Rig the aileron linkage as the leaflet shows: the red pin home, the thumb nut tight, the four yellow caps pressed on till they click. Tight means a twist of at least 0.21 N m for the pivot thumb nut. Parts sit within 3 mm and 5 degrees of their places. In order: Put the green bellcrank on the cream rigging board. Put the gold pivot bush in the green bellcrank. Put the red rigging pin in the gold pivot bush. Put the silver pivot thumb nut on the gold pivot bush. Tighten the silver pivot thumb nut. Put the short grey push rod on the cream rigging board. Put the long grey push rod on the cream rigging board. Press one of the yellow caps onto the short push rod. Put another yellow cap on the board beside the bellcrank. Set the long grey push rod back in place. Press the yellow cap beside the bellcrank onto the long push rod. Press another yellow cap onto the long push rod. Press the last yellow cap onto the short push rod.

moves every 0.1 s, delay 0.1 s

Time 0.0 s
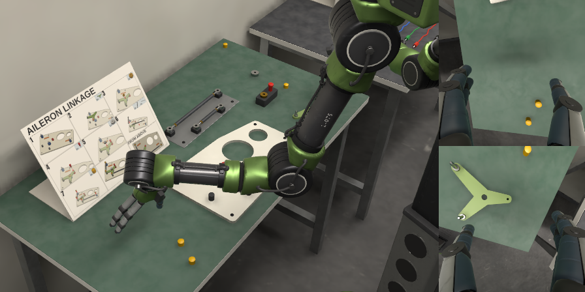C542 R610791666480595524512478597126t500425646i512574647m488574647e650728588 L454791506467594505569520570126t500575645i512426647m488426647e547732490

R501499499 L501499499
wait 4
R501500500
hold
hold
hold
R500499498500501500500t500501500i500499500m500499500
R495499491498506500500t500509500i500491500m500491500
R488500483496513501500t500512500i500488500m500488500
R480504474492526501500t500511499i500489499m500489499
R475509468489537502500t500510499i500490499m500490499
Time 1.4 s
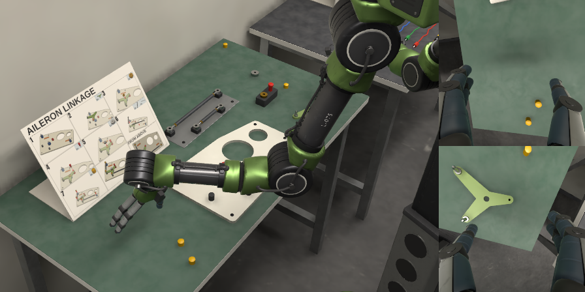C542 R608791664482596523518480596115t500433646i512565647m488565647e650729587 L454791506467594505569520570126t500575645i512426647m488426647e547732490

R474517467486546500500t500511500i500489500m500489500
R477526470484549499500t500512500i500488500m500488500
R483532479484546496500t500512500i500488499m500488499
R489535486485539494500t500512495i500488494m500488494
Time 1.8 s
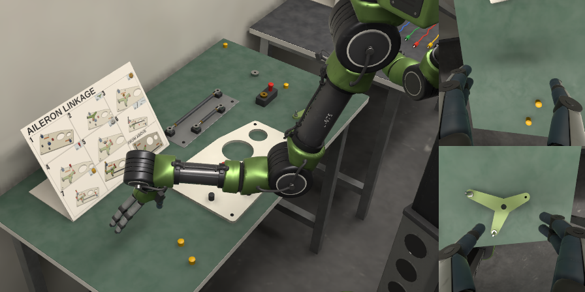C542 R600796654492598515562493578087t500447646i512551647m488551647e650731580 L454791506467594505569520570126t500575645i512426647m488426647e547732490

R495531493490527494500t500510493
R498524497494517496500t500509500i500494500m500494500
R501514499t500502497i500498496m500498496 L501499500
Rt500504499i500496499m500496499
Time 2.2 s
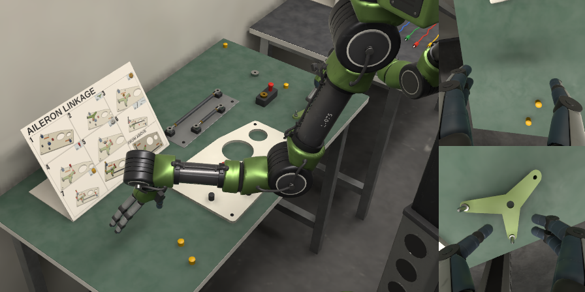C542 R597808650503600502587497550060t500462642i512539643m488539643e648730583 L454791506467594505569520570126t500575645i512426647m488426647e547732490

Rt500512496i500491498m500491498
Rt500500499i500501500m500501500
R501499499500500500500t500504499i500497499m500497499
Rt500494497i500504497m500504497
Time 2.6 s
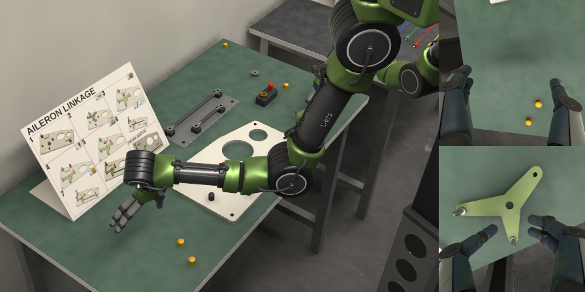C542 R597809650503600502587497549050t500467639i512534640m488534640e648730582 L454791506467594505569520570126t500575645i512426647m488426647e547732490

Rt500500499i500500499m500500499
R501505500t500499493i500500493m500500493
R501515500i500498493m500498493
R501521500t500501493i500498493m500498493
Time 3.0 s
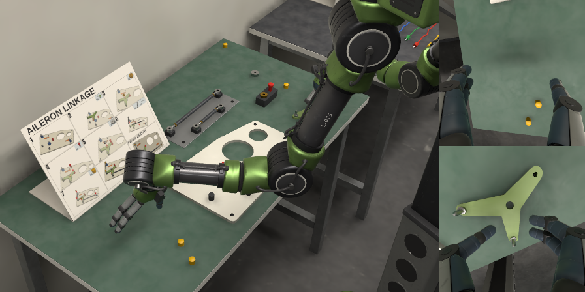C542 R597810650503600502587497549050t500466634i512533635m488533635e648730583 L454791506467594505569520570126t500575645i512426647m488426647e547732490

R500523499t500503497i500496497m500496497
R500518499t500504499i500495499m500495499
R500512500t500504500i500495500m500495500
R501506500t500505500i500495500m500495500
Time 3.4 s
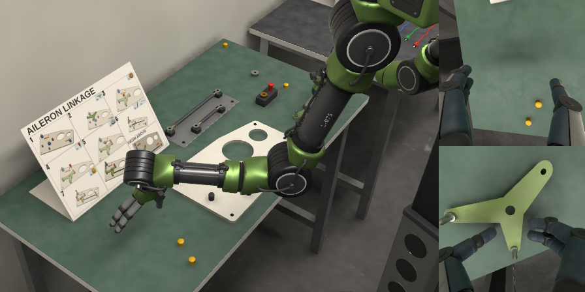C542 R596817650503600501587497549043t500469630i512529631m488529631e646728586 L454791506467594505569520570126t500575645i512426647m488426647e547732490

Rt500505500i500495500m500495500
Rt500505500i500495500m500495500
Rt500505500i500501500m500495500
R502502499t500505500i500502500m500495500
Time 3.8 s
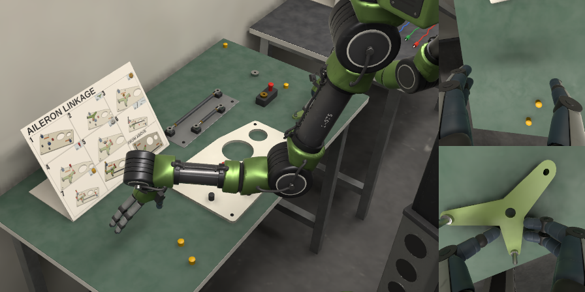C542 R596817650502600502587497549032t500475629i512524631m488523631e646728586 L454791506467594505569520570126t500575645i512426647m488426647e547732490

Rt500499500m500495500
Rt500503499i500496499m500497499
Rt500510495i500490496m500493496
Rt500516491i500486494m500488494
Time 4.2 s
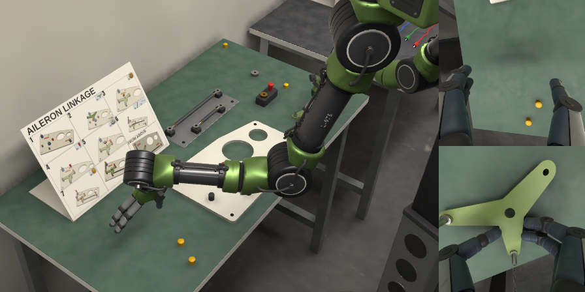C542 R596818650502600502587497549028t500477628i512524630m488520630e646728586 L454791506467594505569520570126t500575645i512426647m488426647e547732490

Rt500517491i500487495m500487494
hold
Rt500513494
R502501499i500487494
R502493499500500501500
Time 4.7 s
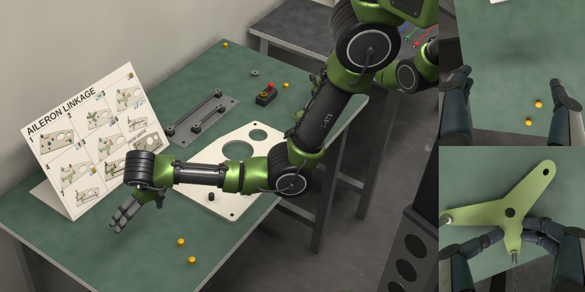C542 R596817650502600502587497549024t500481626i512523630m488520630e646728586 L454791506467594505569520570126t500575645i512426647m488426647e547732490

R501482498502499503500
R497465494508496508500t500512494i500488495m500488494
R492452487515493513500t500510495i500491496m500492496
R483448477519489516500i500492497
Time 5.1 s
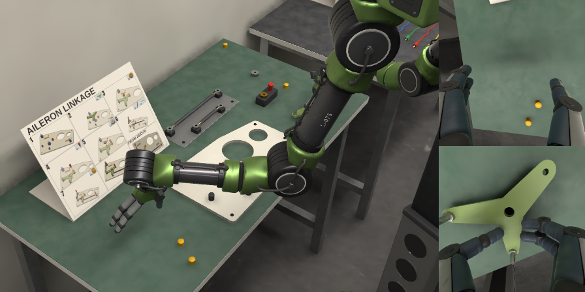C542 R596813650499600504587499550024t500480627i512522630m488519630e648730582 L454791506467594505569520570126t500575645i512426647m488426647e547732490

R475451468520487517500t500512494i500490496m500491496
R465460462516485514500t500514492i500489495m500490495
R459469458511484510500t500515491i500488495m500489495
R455477456505483506500
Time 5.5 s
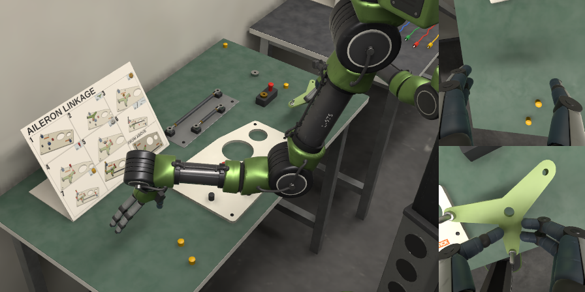C542 R588796640479595524579502562024t500480627i512522630m488519630e656735564 L455791506467594505569520570126t500575645i512426647m488426647e547732490

R454483455501483503500t500516491i500487495m500488495
R453488454499484502500t500516490
R453491454499485502500
R458494457500487503500
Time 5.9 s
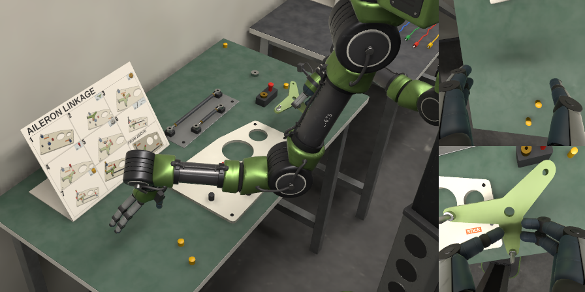C542 R569789623469592522563502577024t500480627i512522631m488519630e656735561 L454791506467594505569520570126t500575645i512426647m488426647e547732490

R464496462501490504500
R474498472501494504500
R482499481501496503500
R491499490
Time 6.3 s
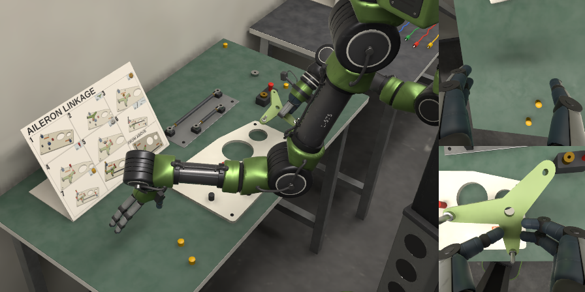C542 R557788611464591520554503584024t500480627i512522631m488519631e654735561 L454791506467594505569520570126t500575645i512426647m488426647e547732490

hold
hold
hold
hold
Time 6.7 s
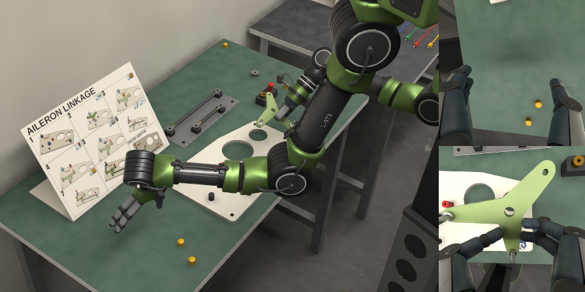C542 R555788609463591520553504585024t500480627i512522631m488519631e654735561 L454791506467594505569520570126t500575645i512426647m488426647e547732490

hold
hold
R503499500
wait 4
B502496506
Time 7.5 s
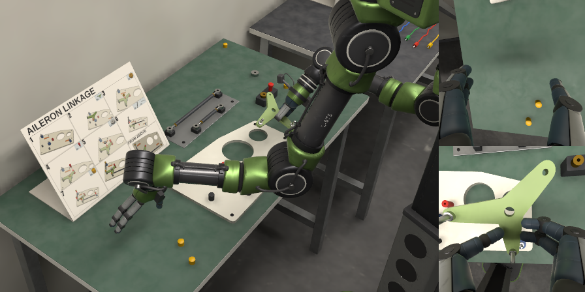C542 R555788610463591520553504585024t500480627i512522631m488519631e654735560 L454791506467594505569520570126t500575645i512426647m488426647e547732490

B507490517
B512483530
B517477542
B521470553
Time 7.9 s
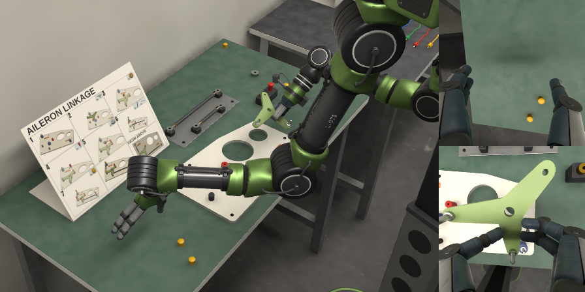C542 R550788610461591517546503589024t500480627i512522631m488519631e652735570 L457791499467594502563520575126t500575645i512426647m488426647e551732491

B525465562
B528462569
Rt500517489m500488495 B531459574
B532457577
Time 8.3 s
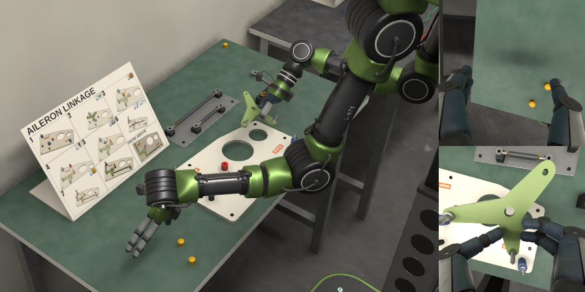C542 R538788612459591510531504595024t500480627i512522631m488519631e647735586 L466791487467594496549520585126t500575645i512426647m488426647e558732493

B532457579
R501499500 B532458578
B531459575
B529462569
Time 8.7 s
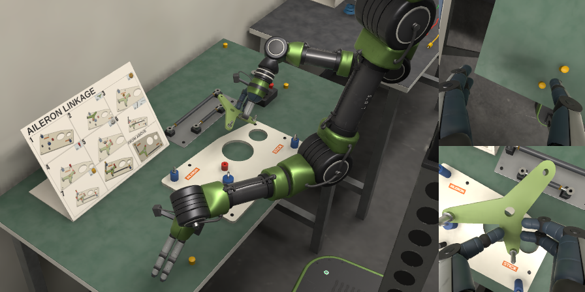C542 R520788610458591499505504600024t500480627i512523631m488519631e630735615 L482791470469594488526520594126t500575645i512426647m488426647e571732501

B525466562
B521470553
B517476543
B512483531
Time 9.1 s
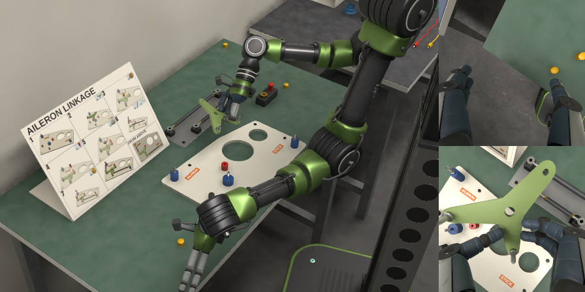C542 R509788607459591492489504599024t500480627i512523631m488519631e617735629 L494791463471594483510520597126t500575645i512426647m488426647e577732507

B507490519
hold
hold
hold
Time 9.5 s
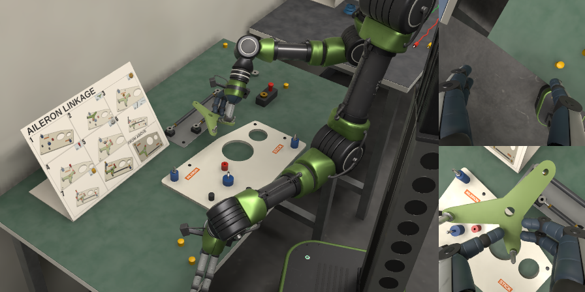C542 R507788605459591491486504599024t500480627i512523631m488519631e614735631 L497791461472594482507520598126t500575645i512426647m488426647e578732508

hold
hold
hold
R504499493499502499500
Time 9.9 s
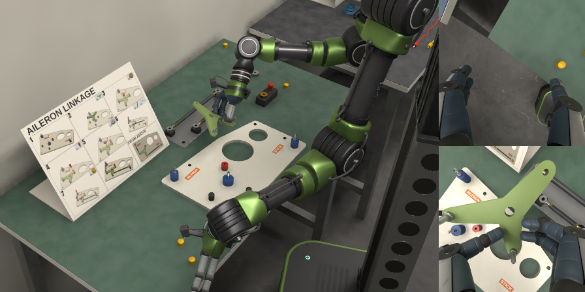C542 R507788605459591491486504599024t500480627i512523631m488519631e614735631 L496791461472594482507520598126t500575645i512426647m488426647e578732508

R507499481498505497500
R512498464495510495500
R516498453491516494500
R518499445487521493500
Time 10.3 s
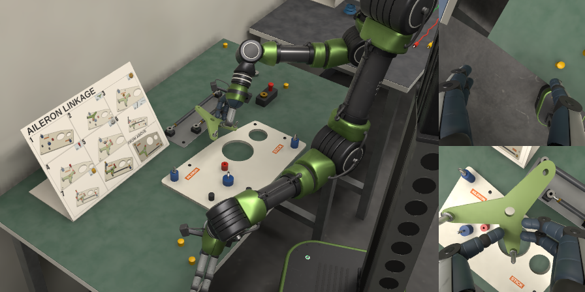C542 R510788595463592491496509600024t500480627i512523631m488519631e616735631 L496791461472594482507520598126t500575645i512426647m488426647e578732508

R519500442485524493500
R518502442486526490500
R518504444489527487500
R516508447495525483500
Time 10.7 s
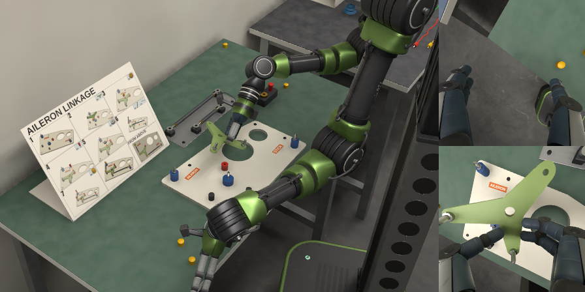C542 R516789575471595487528522594024t500481627i512523631m488520631e618735630 L497791461472594482507520598126t500575645i512426647m488426647e578732508

R514512450500523480500
R511518458504519479500
R508523468506516481500
R506522481505511486500
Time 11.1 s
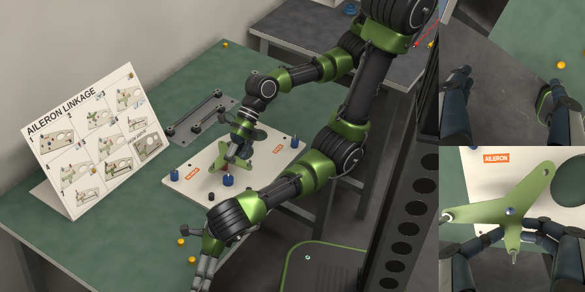C542 R520796560492599495554509584024t500481627i512523631m488520631e608733622 L496791461472594482507520598126t500575645i512426647m488426647e578732508

R504518492503506492500
R503510498
hold
R501500501500500500500
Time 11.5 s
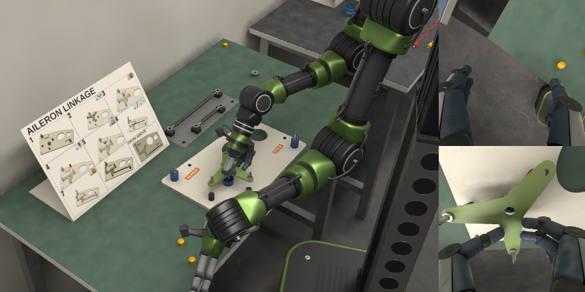C542 R521801558499600498558503581024t500481627i512523631m488520631e604732620 L496791461472594482507520598126t500575645i512426647m488426647e578732508

R501499501
hold
hold
R500501499502499500500
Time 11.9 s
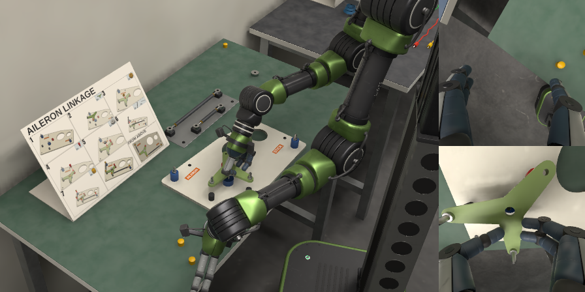C542 R521801558499600498558502581024t500481627i512523631m488520631e604732619 L496791461472594482507520598126t500575645i512426647m488426647e578732508

R500504498503498499500
R500507498
R501510499
R501512500
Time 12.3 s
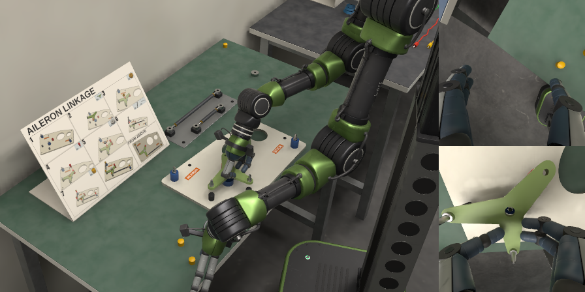C542 R521803557500600501557499582024t500481627i512523631m488520631e602732618 L496791461472594482507520598126t500575645i512426647m488426647e578732508

R502513500
R502513501
R501511501
R501508501
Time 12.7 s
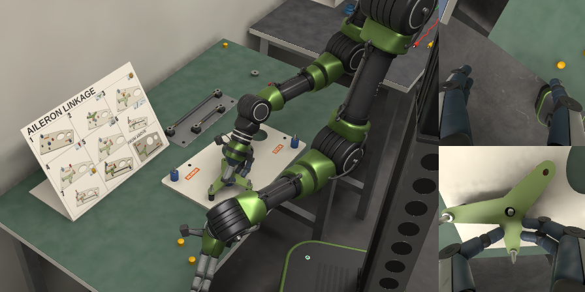C542 R521807557500600501557499582024t500481627i512523631m488520631e601731617 L496791461472594482507520598126t500575645i512426647m488426647e578732508

R501504501
hold
hold
hold
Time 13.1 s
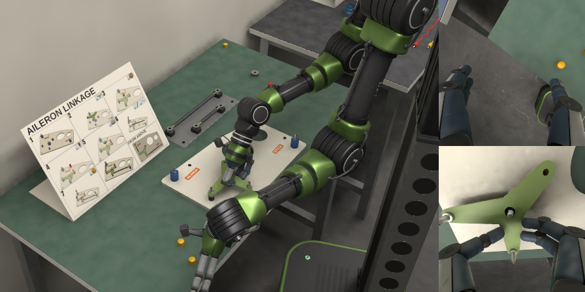C542 R521809557500600501557499582024t500481627i512523631m488520631e601731617 L496791461472594482507520598126t500575645i512426647m488426647e578732508

R501499501
R501499502
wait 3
Rt500513492i500489496m500491497
R501496500t500505498i500496499m500497499
R501488501500498501500t500499500i500501500m500501500
R502478504499494502500t500498500i500502500m500502500
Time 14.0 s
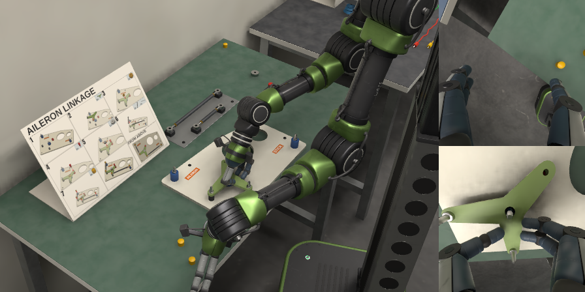C542 R521809557500600501557499582024t500481627i512523631m488519631e601731617 L496791461472594482507520598126t500575645i512426647m488426647e578732508

R506471516496485508500t500496500i500504500m500504500
R510470529493475514500t500489502i500509500m500512500
R513476541492468520500t500490502
R514483545494465523500t500492501i500505499m500507499
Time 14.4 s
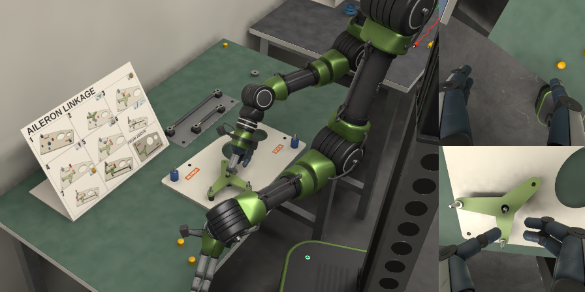C542 R522799565487599493534511593041t500472629i512530631m488529632e612734626 L496791461472594483507520598126t500575645i512426647m488426647e578732508

R514490546497463526500t500496501
R514494546502461526500
R514497546508458526500
R514498547514456524500
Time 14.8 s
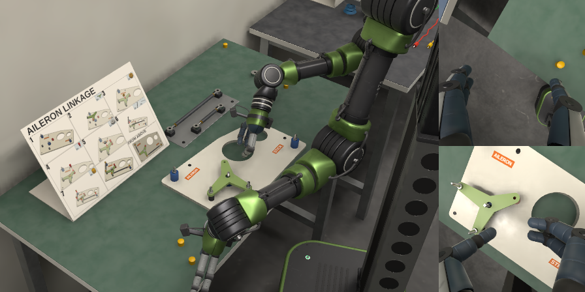C542 R526796579466593483492516598047t500468629i512532631m488531631e623735632 L497791461472594482507520598126t500575645i512426647m488426647e578732508

R514499547520455520500
R513500547525455515500
R513500546528455512500
R512500546530455509500
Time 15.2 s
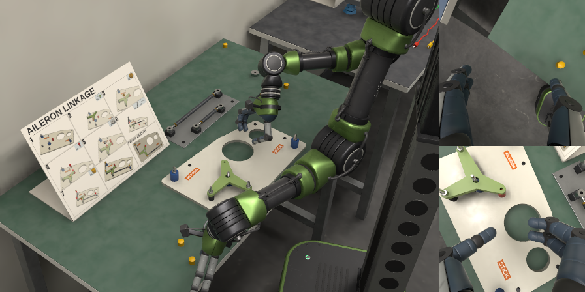C542 R530796596454587482437482576047t500468629i512532631m488531631e630735633 L496791461472594482507520598126t500575645i512426647m488426647e578732508

R512500545531456508500
R512500545532456507500
R512500544532456506500
R512500544533456505500
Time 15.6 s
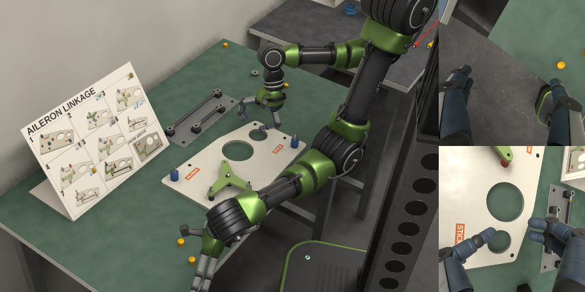C542 R534796611452587488413456524047t500468629i512532631m488531631e631735633 L496791461472594482507520598126t500575645i512426647m488426647e578732508

R512500545533456504500
R512500545533456503500
R512500546533456501500
R512499546533456498500
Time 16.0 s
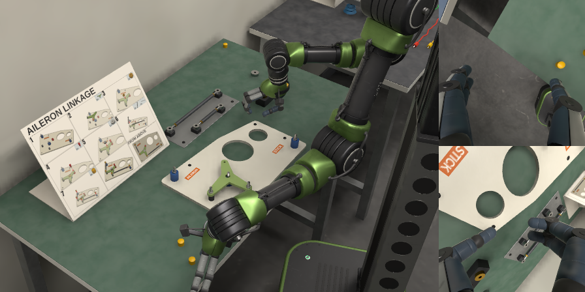C542 R538796626453588496420455461047t500468629i512532631m488531631e636734633 L496791461472594482507520598126t500575645i512426647m488426647e578732508

R512499547531456494500
R511499548528455489500
R511499550523456484500
R510499550519456479500
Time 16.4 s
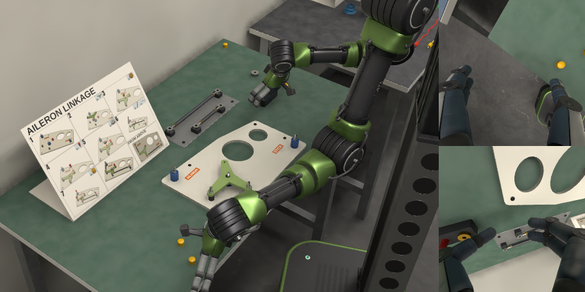C542 R542796642463593502451482415047t500468629i512532631m488531631e640734633 L497791461472594482507520598126t500575645i512426647m488426647e578732508

R510501551512458477500
R510503552506459476500
R510508549501464479500
R509513544498469483500
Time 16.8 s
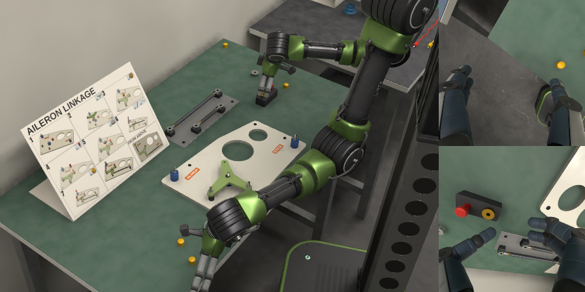C542 R546797659490599498495497400047t500468629i512532631m488531631e636734630 L496791461472594482507520598126t500575645i512426647m488426647e578732508

R506517530497478489500
R504516518498486494500
R502511507500493498500
hold
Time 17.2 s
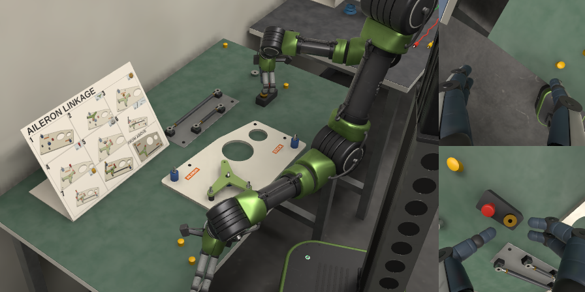C542 R547803667501600494515494401047t500468629i512532631m488531631e632735629 L496791461472594482507520598126t500575645i512426647m488426647e578732508

hold
hold
hold
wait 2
R500500500
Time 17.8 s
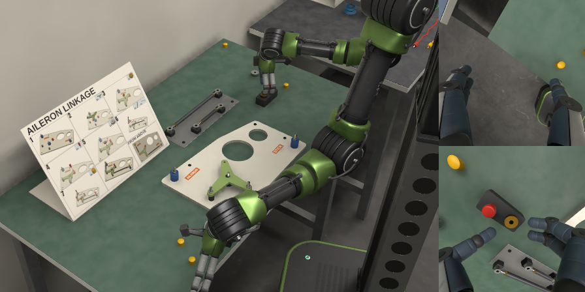C542 R547803667501600495516495401047t500468629i512532631m488531631e632735629 L496791461472594482507520598126t500575645i512426647m488426647e578732508

hold
hold
R501500501
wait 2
R501506501t500505500i500495500m500495500
R501513501499499500500
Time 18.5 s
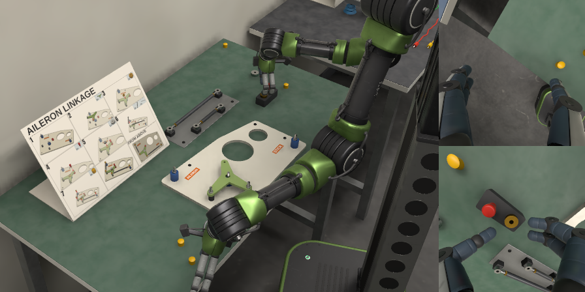C542 R547803667501600495516495401047t500468629i512532631m488531631e632735629 L496791461472594482507520598126t500575645i512426647m488426647e578732508

R501516501t500505500i500495500m500495500
R501515501t500505500i500495500m500495500
R501510501t500505500i500495500m500495500
R501506501t500505500i500495500m500495500
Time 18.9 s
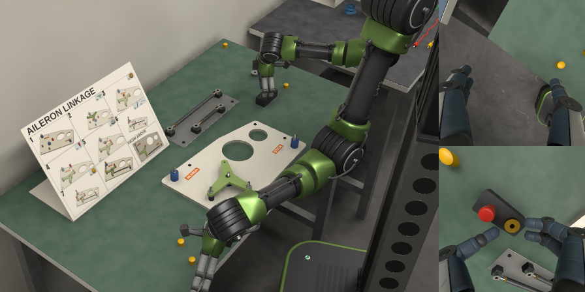C542 R547809667501600494517494402033t500475629i512525631m488525631e631735630 L496791461472594482507520598126t500575645i512426647m488426647e578732508

Rt500505500i500495500m500495500
Rt500505500i500495500m500495500
Rt500505500i500495500m500495500
Rt500505500i500495500m500495500
